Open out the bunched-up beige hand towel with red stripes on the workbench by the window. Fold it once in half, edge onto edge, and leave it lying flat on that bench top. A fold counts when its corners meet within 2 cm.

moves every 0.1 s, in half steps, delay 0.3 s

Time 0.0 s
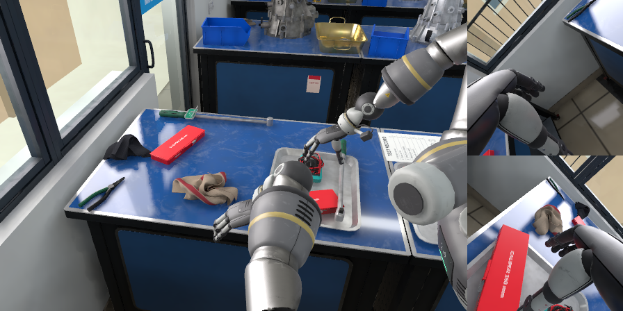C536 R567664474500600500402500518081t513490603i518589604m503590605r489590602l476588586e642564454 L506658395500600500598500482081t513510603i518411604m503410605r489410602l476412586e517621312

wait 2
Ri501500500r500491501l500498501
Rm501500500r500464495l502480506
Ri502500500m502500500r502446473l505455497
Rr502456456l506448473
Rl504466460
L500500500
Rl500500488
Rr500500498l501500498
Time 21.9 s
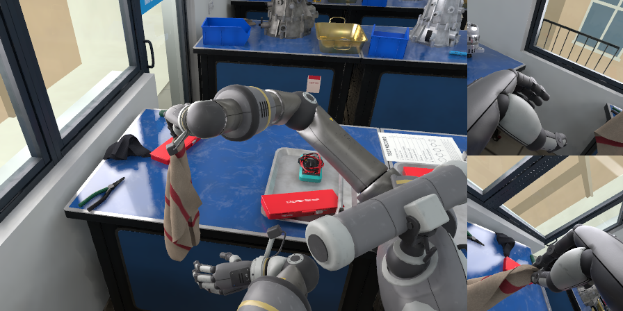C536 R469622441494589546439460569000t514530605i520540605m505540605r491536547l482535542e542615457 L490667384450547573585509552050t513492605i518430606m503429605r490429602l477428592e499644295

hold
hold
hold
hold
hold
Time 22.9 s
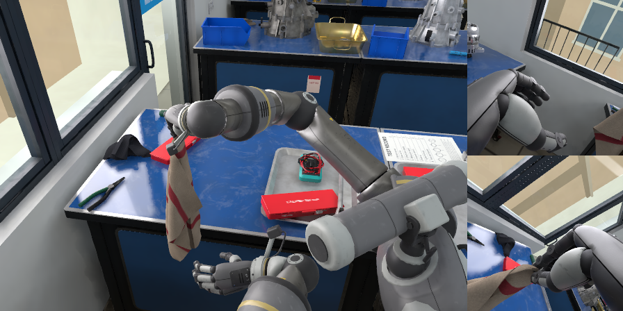C536 R469622441494589546439460569000t514530605i520540605m505540605r491536547l482535542e542615457 L490667384450547573585509552050t513492605i518430606m503429605r490429602l477428592e499644295

hold
hold
hold
hold
hold
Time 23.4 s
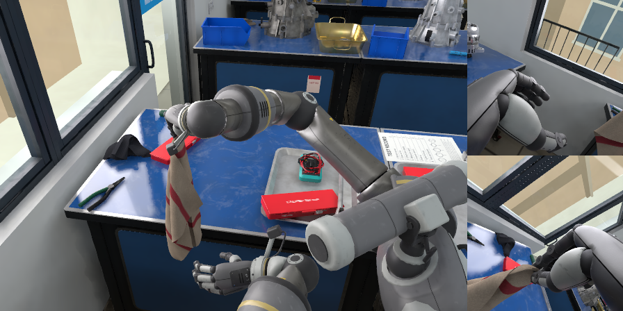C536 R469622441494589546439460569000t514530605i520540605m505540605r491536547l482535542e542615457 L490667384450547573585509552050t513492605i518430606m503429605r490429602l477428592e499644295

hold
hold
hold
hold
hold
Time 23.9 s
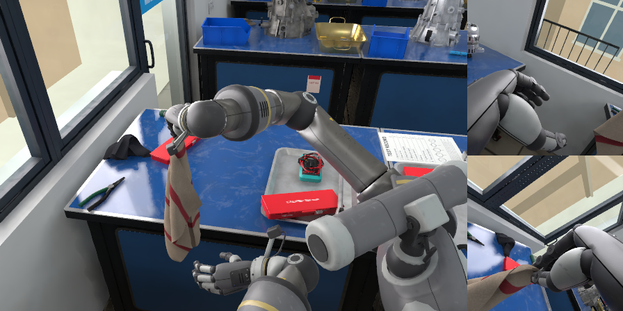C536 R469622441494589546439460569000t514530605i520540605m505540605r491536547l482535542e542615457 L490667384450547573585509552050t513492605i518430606m503429605r490429602l477428592e499644295

hold
hold
hold
hold
hold
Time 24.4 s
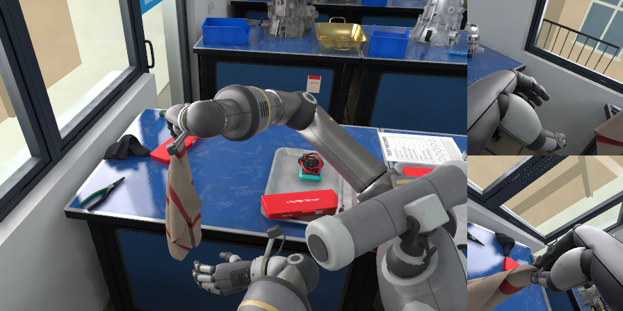C536 R469622441494589546439460569000t514530605i520540605m505540605r491536547l482535542e542615457 L490667384450547573585509552050t513492605i518430606m503429605r490429602l477428592e499644295

hold
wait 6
R496508500496504500500 L498506508504496502500t500498500i500502500m500503500r500503500l500503500e496516513
R489516499489508499500 L494514517507494503500t500496500m500501500e491534527
R480528499483512498500e486506487 L490526529510490503500t501484498i500508499m500504499e490552539
R476534499477516498500e484506483 L490532535513486504500t500499500i500501500m500502500e493566552
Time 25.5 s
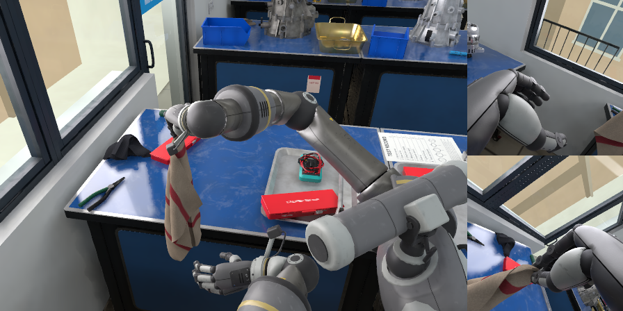C536 R469622441494589546439460569000t514530605i520540605m505540605r491536547l482535542e542615457 L490667385450547573585509553050t513492605i518430606m503429605r490429602l477428592e498645296

R478534500476520499500e480508481 L491532538515486505500e498570555
R478536500476522499500e478512481 L491532538515486505500e501572552
R476532499480522499500e480506477 L490530535514486507500e506568547
R483524498485524499500e484496472 L493526532513488506500e511562541
R490516497488528501500e486486469 L498522528509492504500e512556535
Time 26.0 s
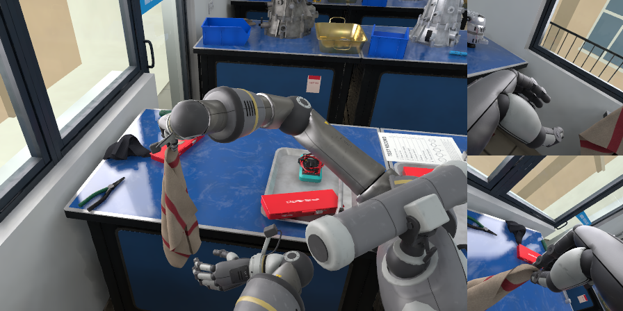C536 R464630440501596529450475583000t514530605i521541605m505541605r491536547l482535542e537617452 L487674393441537572578505562042t513487605i518433605m503432605r490432602l477431592e497662309

R493514497493532501500e489482463 L497522525507492503500e515552529
R490514497496532500500e488482461 L494522526506492505500e516550528
R492510498495532502500e487482458 L495518524506494505500e518548527
R495510497495532502500e488486456 L498518523507494503500e519548525
R495510497497532501500e486490455 L498520523507492503500e521546526
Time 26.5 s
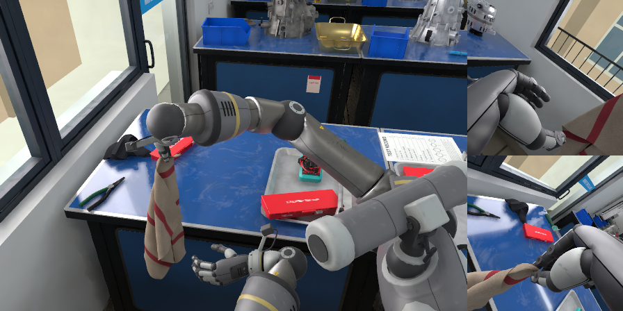C536 R460636439506598516471486595000t514530605i521541605m505541605r491536547l482535542e533615445 L485680400433528569572502569044t513489605i518432606m503432605r490432602l477431592e500675317

R494510499497532501500t499516495e485494453 L495520524506492505500e523544527
R495508497495530502500e484496455 L496516522506494505500e524542525
R495506497495522502500e487500463 L498514517505496503500e520534519
R496506498497516501500 L499510511504496502500e516522512
L499504506e508510506
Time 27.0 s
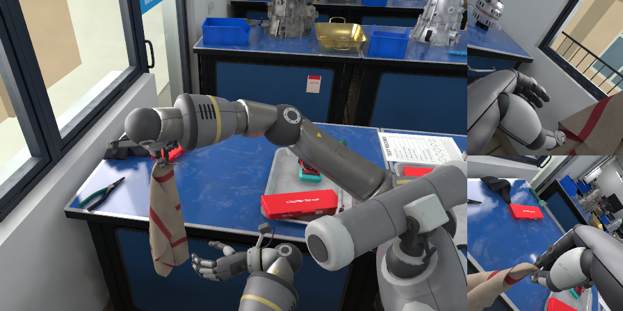C536 R459639438509599510502490599000t515531605i521541605m505541605r491536547l482535542e530612433 L483685407427521565567501574044t513489605i518432606m503432605r490432602l477431592e505688324

hold
hold
hold
hold
R500500500
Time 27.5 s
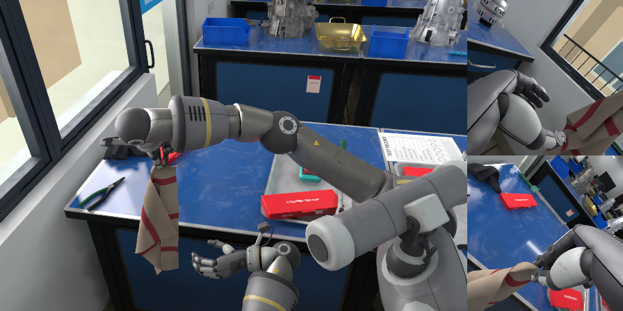C536 R458640438509599506514492599000t515531605i521542605m505541605r491536547l482535542e527612427 L483687410425518564565500576044t513489605i518432606m503432605r490432602l477431592e508693327

R498502499
hold
hold
hold
hold
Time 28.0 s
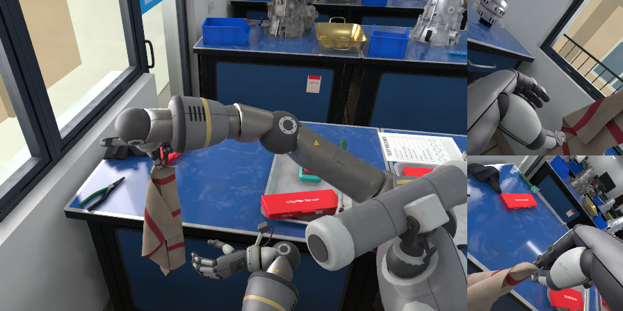C536 R458641438510599507514492599000t515531605i521542605m505541605r491536547l482535542e527613427 L483687410425518564565500576044t513489605i518432606m503432605r490432602l477431592e508693327

hold
hold
hold
hold
hold
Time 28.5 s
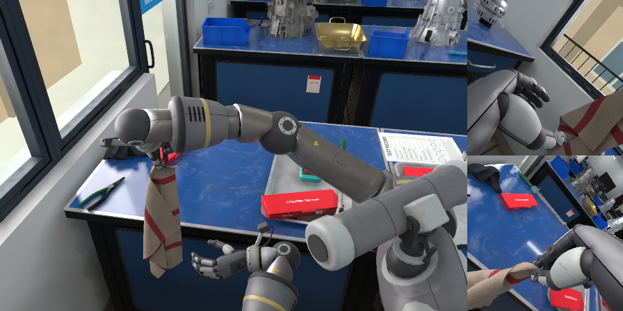C536 R458641438509599507514492599000t515531605i521542605m505541605r491536547l482535542e527613427 L483687410425518564565500576044t513489605i518432606m503432605r490432602l477431592e508693327

hold
hold
hold
hold
hold
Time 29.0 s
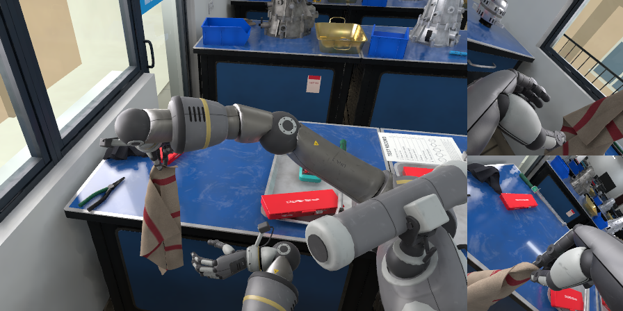C536 R458641438509599507514492599000t515531605i521542605m505541605r491536547l482535542e527613427 L483687410425518564565500576044t513489605i518432606m503432605r490432602l477431592e508693327

hold
hold
hold
hold
hold
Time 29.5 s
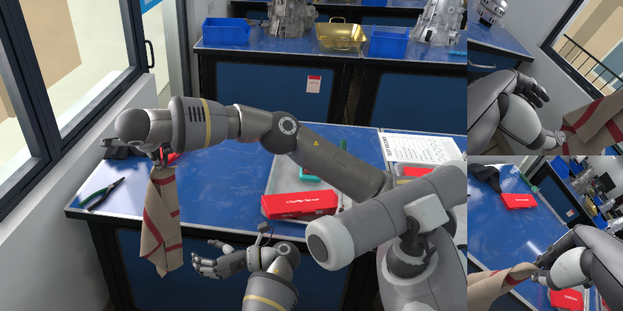C536 R458641438509599507514492599000t515531605i521542606m505541605r491536547l482535542e527613427 L483687410425518564565500576044t513489605i518432606m503432605r490432602l477431592e508693327

hold
hold
hold
hold
hold
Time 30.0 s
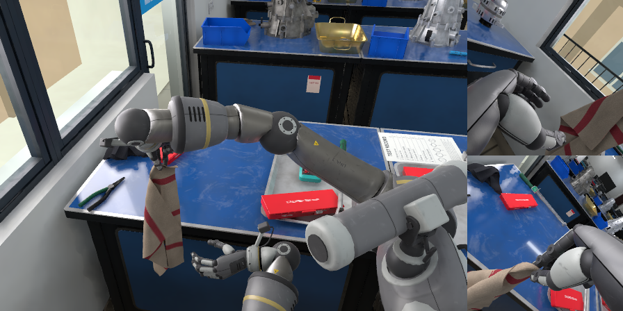C536 R458641438509599507514492599000t515531605i521542605m505541605r491536547l482535542e527613427 L483687410425518564565500576044t513489605i518432606m503432605r490432602l477431592e508693327

hold
hold
hold
hold
hold
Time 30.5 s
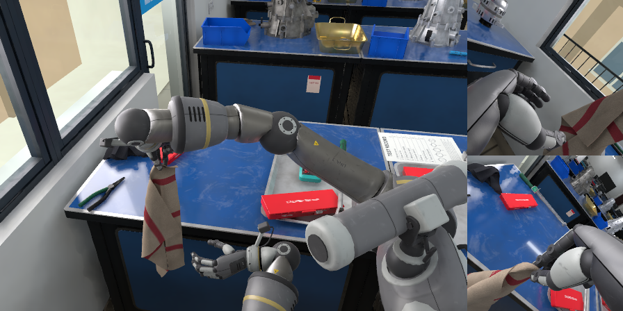C536 R458641438509599507514492599000t515531605i521542605m505541605r491536547l482535542e527613427 L483687410425518564565500576044t513489605i518432606m503432605r490432602l477431592e508693327

hold
hold
hold
hold
hold
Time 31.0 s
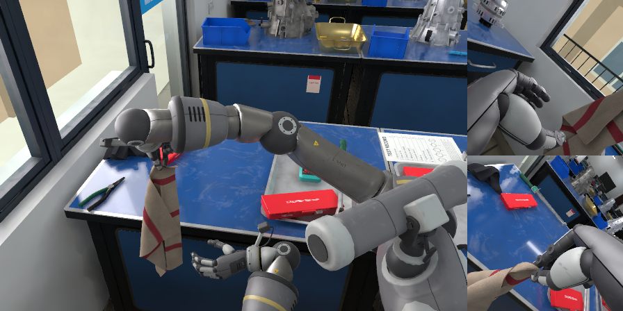C536 R458641438509599507514492599000t515531605i521542605m505541605r491536547l482535542e527613427 L483687410425518564565500576044t513489605i518432606m503432605r490432602l477431592e508693327

hold
hold
hold
hold
hold
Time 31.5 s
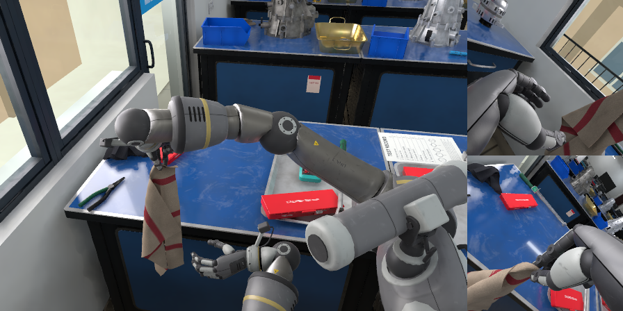C536 R458641438509599507514492599000t515531605i521542605m505541605r491536547l482535542e527613427 L483687410425518564565500576044t513489605i518432606m503432605r490432602l477431592e508693327

hold
hold
hold
hold
hold
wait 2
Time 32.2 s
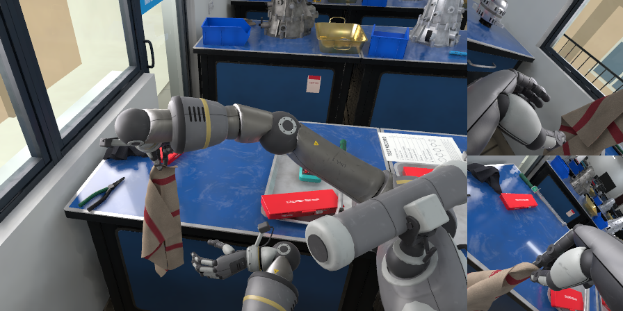C536 R458641438509599507514492599000t515531605i521542606m505541605r491536547l482535542e527613427 L483687410425518564565500576044t513489605i518432606m503432605r490432602l477431592e508693327

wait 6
L491502514500498500500t500498500i500502500m500502500r500502500l500503500e509514513
L482506527502494501500t500495500i500505500m500505500r500505500l500505500e519522529
L475508537502490501500i500505500m500505500e520514541
L473506542501488503500t500496500i500504500m500504500r500504500e518498551
L472508544501486503500t500490498i500506499m500503499e516492554
L469510545501486503500t500499500i500501500m500501500e518490555
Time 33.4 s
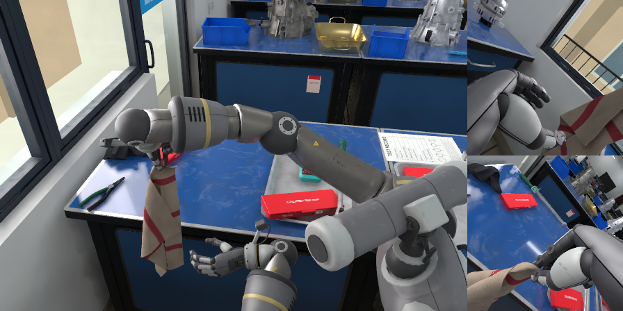C536 R458641438510599507514492599000t515531605i521542605m505541605r491536547l482535542e527613427 L480688414423517561562500578038t513486605i518435606m503436605r490435602l477434592e511696333

L467510546502488501500e519488556
L470508543502488501500e520486554
L474506530502490501500
L476504517500492500500
L476502508
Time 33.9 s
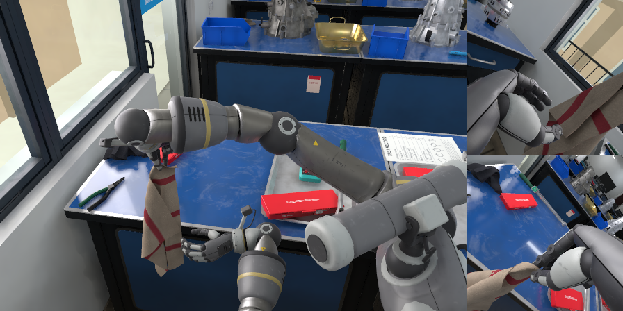C536 R458641438510599507514492599000t515531605i521542606m505541605r491536547l482535542e527613427 L471690426415515551552500586031t513482604i518439605m503438605r490437602l477435592e516693348

L479500506500496500500
L479500501500494500500
L477502502500494500500
L477502502500496500500
L479500501500496500500
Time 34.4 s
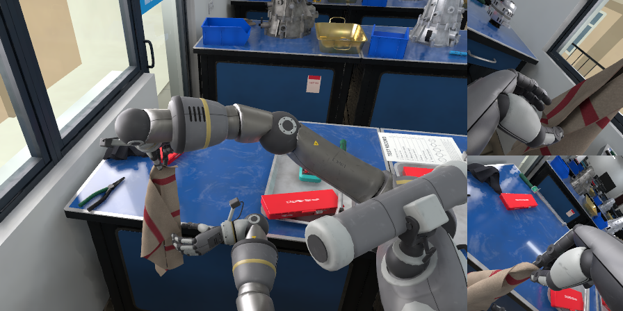C536 R458640438509599507514492599000t515531605i521542605m505541605r491536547l482535542e527613427 L465691429412514546546500589032t513483605i518438606m503438605r490437602l477436592e518691354

L489500499
hold
L500500500
hold
hold
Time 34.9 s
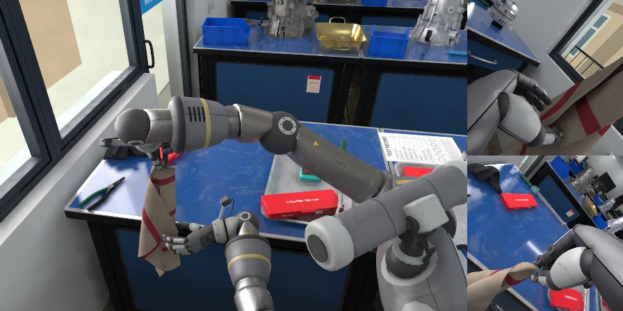C536 R458641438509599507514492599000t515531605i521542606m505541605r491536547l482535542e527613427 L460691429411514542543500590032t513483605i518438606m503438605r490437602l477435592e519690356

hold
hold
hold
hold
hold
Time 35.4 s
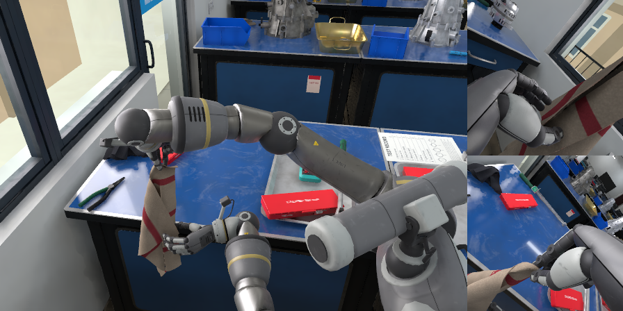C536 R458641438509599507514492599000t515531605i521542605m505541605r491536547l482535542e527613427 L460691429411514542543500590032t513483605i518438606m503438605r490437602l477435592e519690356

hold
hold
hold
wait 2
Lt500498500i500503500m500502500r500502500l500502500
Lt500494500i500506500m500505500r500506500l500506500
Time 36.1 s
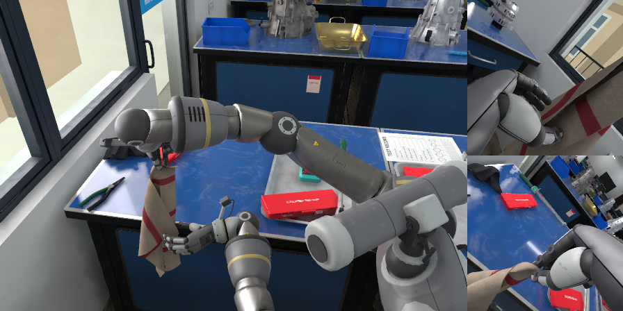C536 R458641438509599507514492599000t515531605i521542605m505541605r491536547l482535542e527613427 L460691429411514543543500590032t513483605i518438606m503438605r490437602l477435592e519690356

Lt500494500r500509500l500509500
Lt500495500i500506500m500505500r500505500l500505500
Lt500495500i500505500m500505500r500505500l500505500
Lt500496500m500505500
Lt500498500m500501500r500504500l500505500
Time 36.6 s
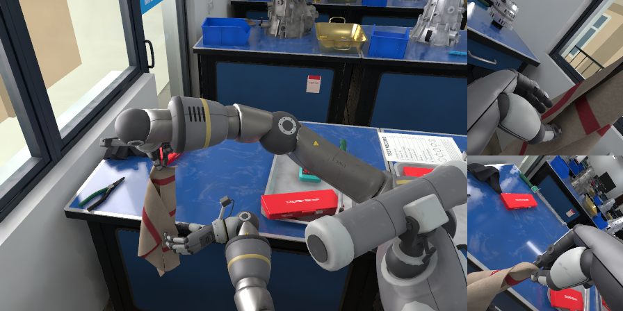C536 R458641438509599507514492599000t515531605i521542605m505541605r491536547l482535542e527613427 L460691429411514543543500590021t513478605i518444606m503443605r490445602l477443592e519690356

Lt500493498i500505498m500502499r500506500l500507500
Lt500499500i500502500m500501500r500501500l500501500
Li500499500r500499500l500498500
Li500498501
hold
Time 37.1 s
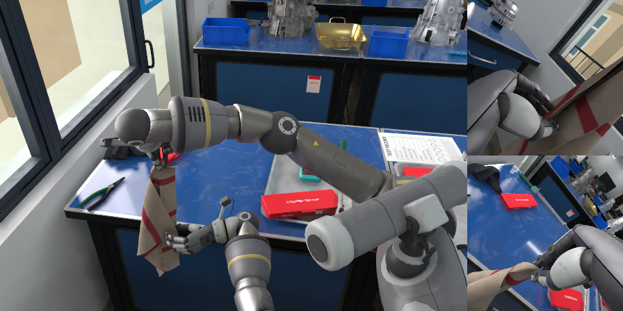C536 R458641438509599507514492599000t515531605i521542605m505541605r491536547l482535542e527613427 L460691429411514543543500590009t513471604i517451605m503448605r490451602l477450592e519690356

hold
hold
Lt500498500i500502500m500501500r500501500l500501500
Lt500495500i500505500m500504500r500505500l500504500
Lt500494500i500506500m500505500l500505500
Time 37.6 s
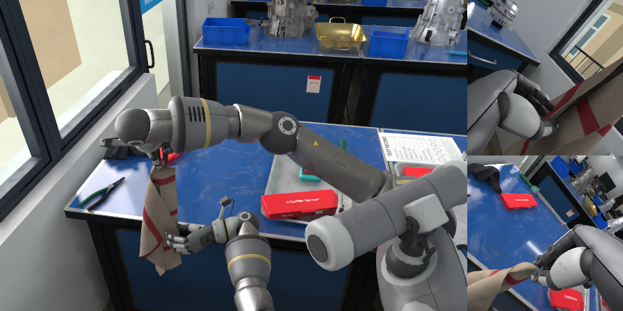C536 R458641438509599507514492599000t515531605i521542605m505541605r491536547l482535542e527613427 L460691429411514543543500590012t513473605i518449606m503448605r490448602l477446592e519690356

Lt500494500i500506500m500505500r500506500l500505500
Lt500495500i500507499m500505500r500506500l500505500
Lt500495500i500507499m500505500r500506500l500505500
Lt500493499i500507498m500505500r500506500l500505500
Lt500492499m500506500r500505500l500505500
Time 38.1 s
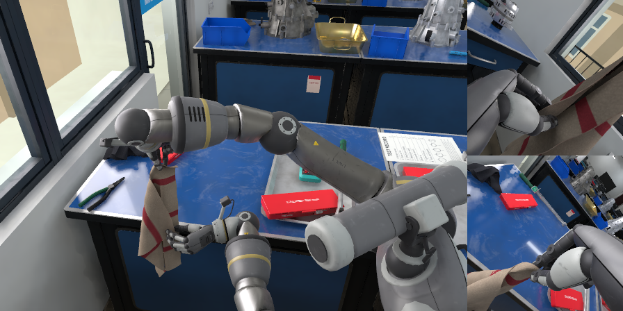C536 R458641438509599507514492599000t515531605i521542606m505541605r491536547l482535542e527613427 L460691429411514543543500590001t513468605i518455606m503454605r490455603l477452592e519690356

Lt500493498i499505498m500502499l500505500
Lt501488496i499507497m500502498
Lt502482494i499510496m501504497
Lt502480494i499510496
hold
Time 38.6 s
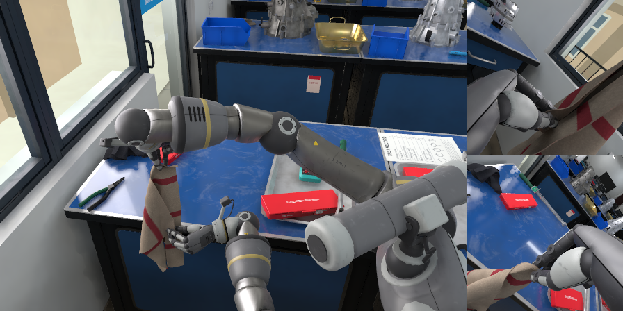C536 R458641438510599507514492599000t515531605i521542605m505541605r491536547l482535542e527613427 L460691429411514543543500590000t512469606i518458605m503458606r490462603l477459592e519690356

hold
hold
hold
hold
hold
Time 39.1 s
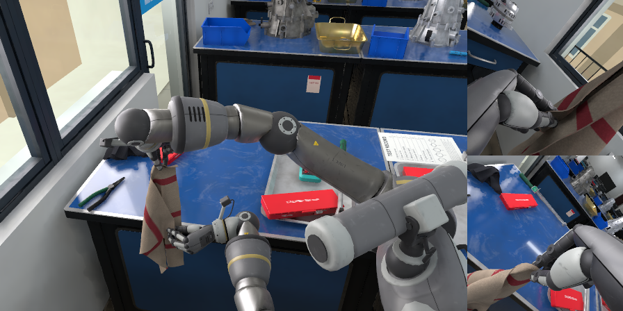C536 R458641438510599507514492599000t515531605i521542605m505541605r491536547l482535542e527613427 L460691429411514543543500590000t512468606i519458605m504458605r490462603l477460592e519690356

hold
hold
hold
hold
hold
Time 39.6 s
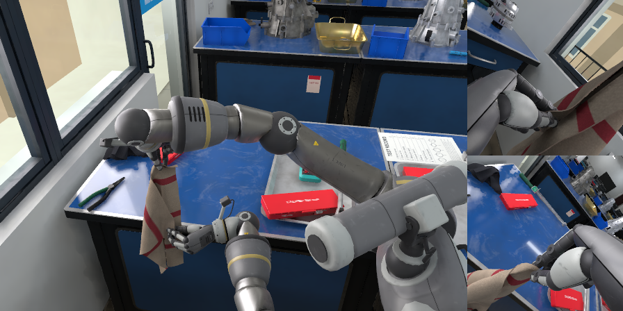C536 R458641438510599507514492599000t515531605i521542605m505541605r491536547l482535542e527613427 L460691429411514543543500590000t512468606i519458605m504458605r490462603l477460592e519690356

hold
Lt502480493i498510496m500505498
Lt502479493
hold
Li497510496
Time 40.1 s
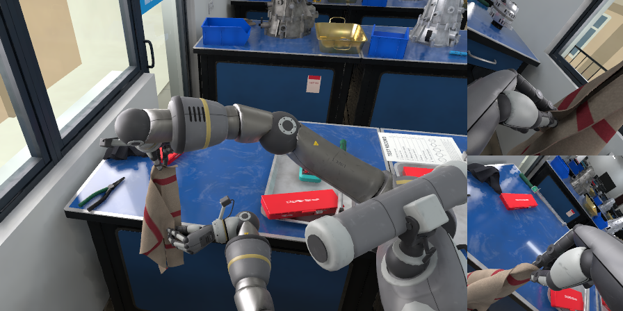C536 R458641438510599507514492599000t515531605i521542606m505541605r491536547l482535542e527613427 L460691429411514543543500590000t512468606i519458605m504458606r490462603l477460592e519690356

hold
hold
hold
hold
hold
hold
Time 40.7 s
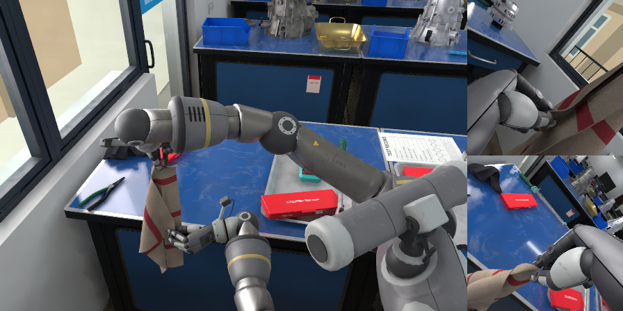C536 R458641438510599507514492599000t515531605i521542605m505541605r491536547l482535542e527613427 L460691429411514543543500590000t511468606i518457606m503459606r490462603l477460592e519690356

hold
hold
hold
hold
hold
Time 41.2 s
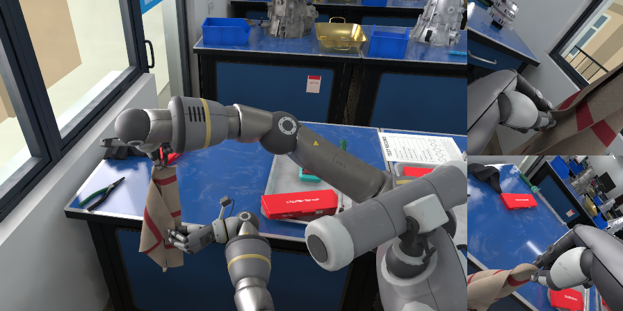C536 R458641438510599507514492599000t515531605i521542605m505541605r491536547l482535542e527613427 L460691429411514543543500590000t511468606i518457606m503459606r490462603l477460592e519690356

hold
hold
hold
hold
hold
